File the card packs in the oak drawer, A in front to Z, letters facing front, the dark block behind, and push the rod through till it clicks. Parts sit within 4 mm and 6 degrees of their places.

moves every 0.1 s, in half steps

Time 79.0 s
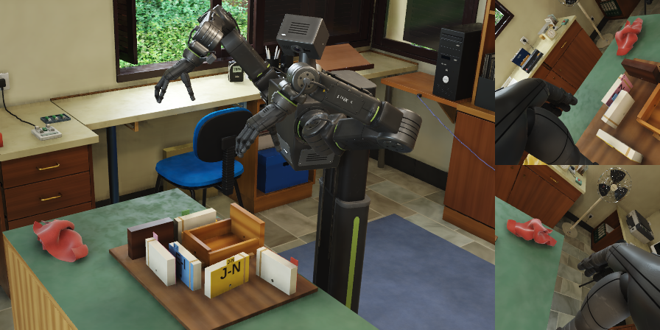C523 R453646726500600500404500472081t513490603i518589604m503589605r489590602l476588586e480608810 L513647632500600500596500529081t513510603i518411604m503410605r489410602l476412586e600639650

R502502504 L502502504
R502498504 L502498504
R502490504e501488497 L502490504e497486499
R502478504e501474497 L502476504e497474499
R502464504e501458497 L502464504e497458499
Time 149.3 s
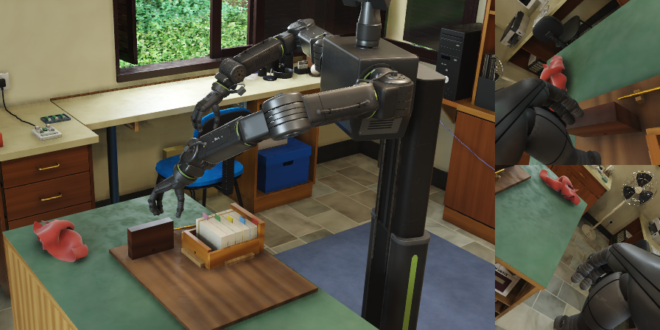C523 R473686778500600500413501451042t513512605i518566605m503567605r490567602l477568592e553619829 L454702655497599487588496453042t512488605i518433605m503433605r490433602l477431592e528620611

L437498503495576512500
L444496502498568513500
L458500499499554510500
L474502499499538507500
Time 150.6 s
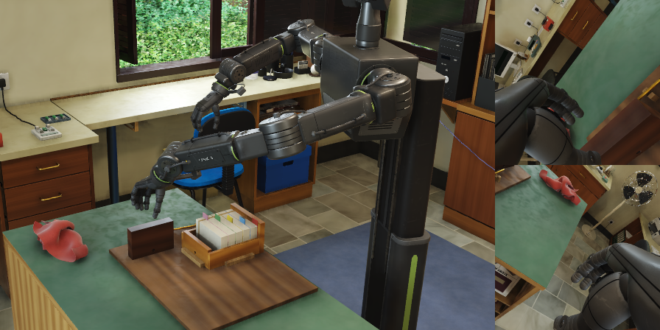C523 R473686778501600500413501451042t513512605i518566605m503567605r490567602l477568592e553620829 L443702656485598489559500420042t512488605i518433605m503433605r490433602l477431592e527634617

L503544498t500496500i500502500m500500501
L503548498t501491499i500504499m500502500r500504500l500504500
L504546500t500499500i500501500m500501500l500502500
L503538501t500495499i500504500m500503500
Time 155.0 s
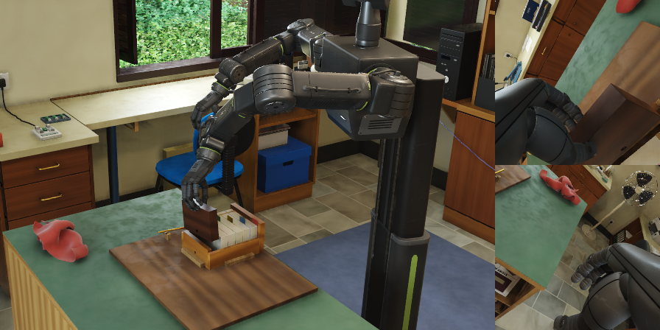C523 R473686778501600500413501451042t513512605i518566605m503567605r490567602l477568592e553619829 L475695653522595478578496562021t513478604i517445605m503445606r489445601l477449592e521609627

hold
hold
L504502500499504498500
L506506503499510494500
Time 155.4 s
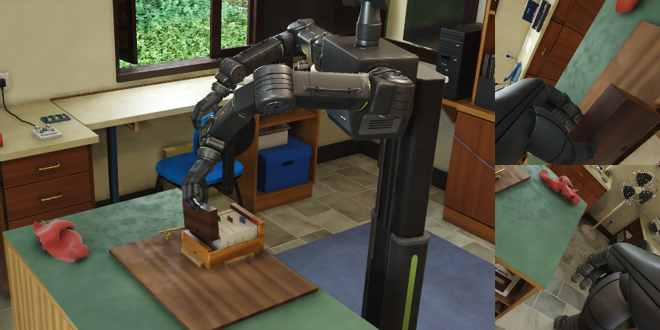C523 R473686778501600500413501451042t513512605i518566605m503567605r490567602l477568592e553619829 L475695653523595478579495561021t513478604i517445605m503445606r489445601l477449592e521609627

L510508506499510494500
L511508507
L510510506
L508514502
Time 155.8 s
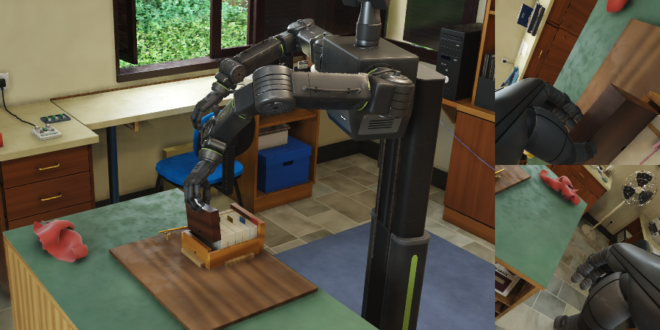C523 R473686778501600500413501451042t513512605i518566605m503567605r490567602l477568592e553619829 L477697654524594476581494558021t513478604i517445605m503445606r489445601l477449592e521610628

L504518500
L504520500
L503518501
L499516503
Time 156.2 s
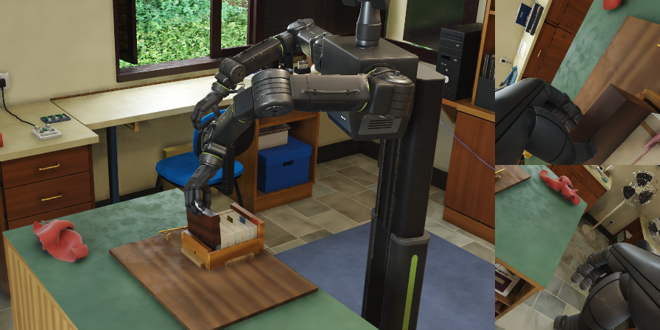C523 R473686778501600500413501451042t513512605i518566605m503567605r490567602l477568592e553619829 L477700654524594477581494558021t513478604i517445605m503445605r489445601l477449592e521612628

L499514503503500501500
L501512502504500502500
L503512498508500507500
L508512493510500510500
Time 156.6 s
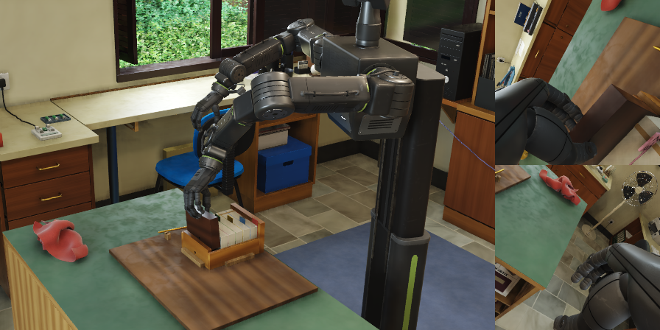C523 R473686778501600500413501451042t513512605i518566605m503567605r490567602l477568592e553619829 L476702655522595479581494558021t513478604i517445605m503445605r489445601l477449592e521614628

L510520490511500512500
L514526488511500512500
L510532490508500509500e503512489
L509534492e501510497
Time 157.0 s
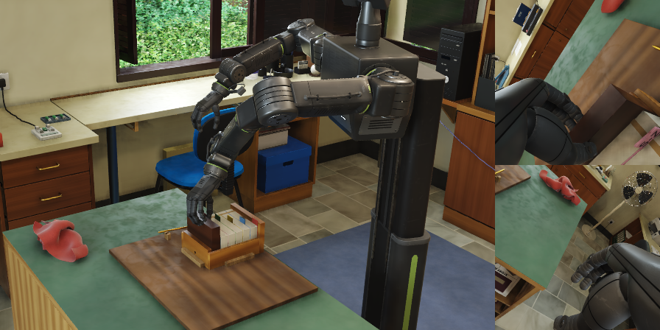C523 R473686778500600500413501451042t513512605i518566605m503567605r490567602l477568592e553619829 L478707653516598485582496558021t513478604i517445605m503445605r489445601l477449592e522615624

L506530494500500504500
L503524498498500504500
L503516498
L503512498
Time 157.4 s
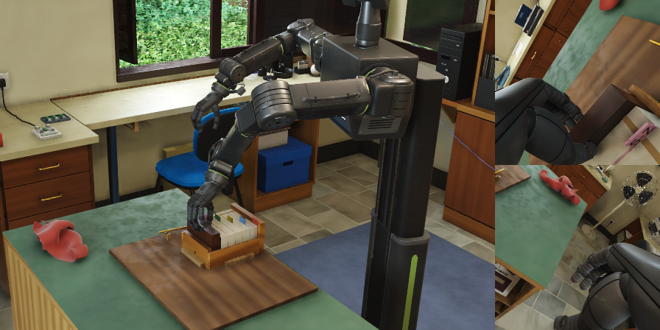C523 R473686778501600500413501451042t513512605i518566605m503567605r490567602l477568592e553619829 L478711653514598484582498558021t513478604i517445605m503445605r489445601l477449592e522618625

hold
L503506498t499483495m500508497r500501500
hold
hold
R503504473504486502500 L503496498t499489497i500507498m501505498
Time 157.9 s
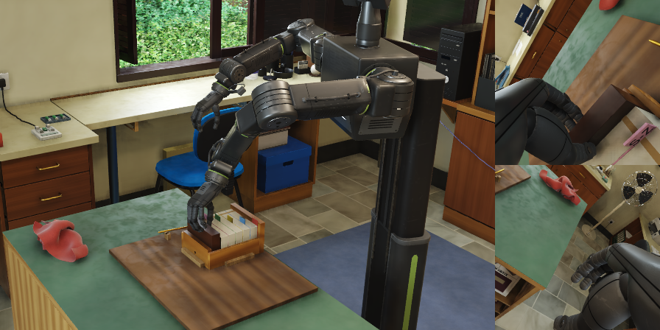C523 R473686778501600500413501451042t513512605i518566605m503567605r490567602l477568592e552619829 L478711653514598484582497558021t512478604i517445605m503445605r489444602l477449592e522618625

R507508443506472506500 L502484496t500497500i500502500m500501500r500501500
R509514403510450510500 L502466496t500501500i500499500m500499500r500499500l500499500
R512520376514434513500 L507452492500502500500
R513524357514422517500 L524450466502508503500i500499500m500499500r500498500l500498500e522446458
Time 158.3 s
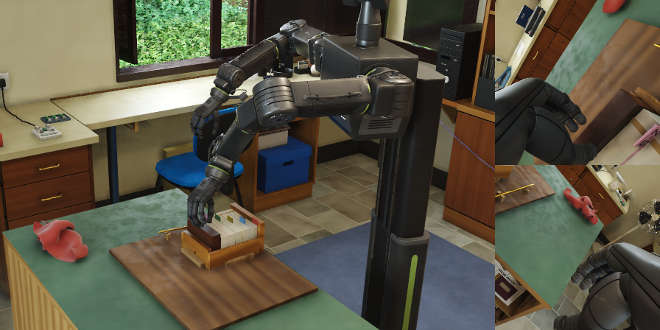C523 R474688765495600505428500431042t513512605i518566605m503567605r490567602l477568592e544620827 L478706653514598484582498558023t512479604i517444605m503444606r489444602l477449592e522615623

R514524347514416520500 L546456435505518504500t500504500i500494500m500494500r500494500l500491500
R516524342511414524500 L569462399507526505500t500509500i500490500m500489500r500489500l501488501
R516524339508414526500e388518433 L585466378509530504500r500492500l500488500e617478341
R516524339505414525500 L593470369512532505500m501495500l499491500e666512318
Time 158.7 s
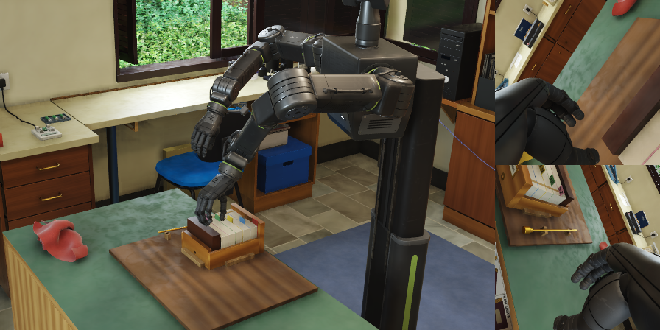C523 R475692738479598506471500404042t513512605i518566605m503567605r490567602l477568592e526625818 L487698638509599486589499546039t512486604i517435605m503434606r489434602l478437592e534606605

R516524342500412525500 L595472368512534505500e706544325
R515526344498412524500 L595472368512534505500e736558356
R514528351493414525500 L593472369510534506500e753560395
R512534367492424523500 L592472367510534506500e756552439
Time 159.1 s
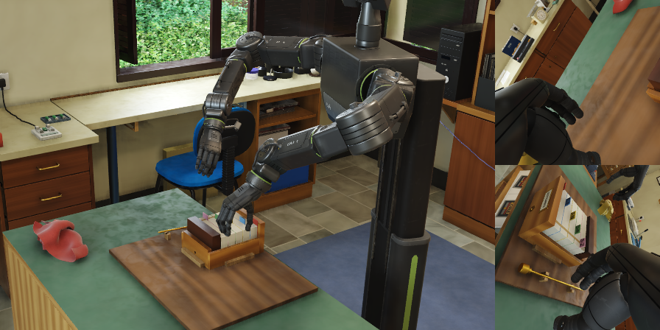C523 R477696710465593491524500403042t513512605i518566605m503567605r490567602l477568592e507628801 L503693616504600492596498527042t512488604i517434605m504433606r489434602l477432592e572615578

R509544387490436519500 L591470365510534506500
R505564424494456513500 L588472372511532503500
R501578458495474507500 L579474384511528503500e659524520
R499580487 L561480410508524502500
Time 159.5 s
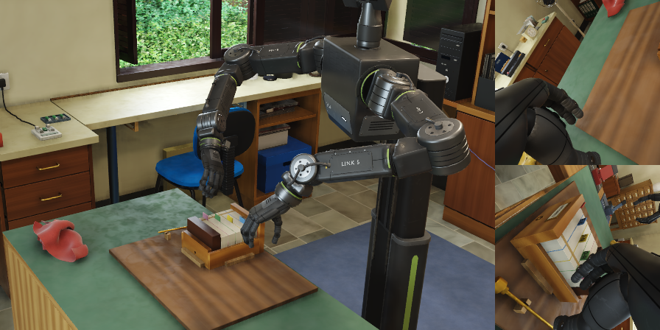C523 R478706693462590476553500415042t513512605i518566605m503567605r490567602l477568592e500635787 L518688593501600498600499507042t512488604i517434605m504433606r489434602l477432592e610622576

R500568500 L542486437504518502500
R500544504 L522492467
hold
L505500497
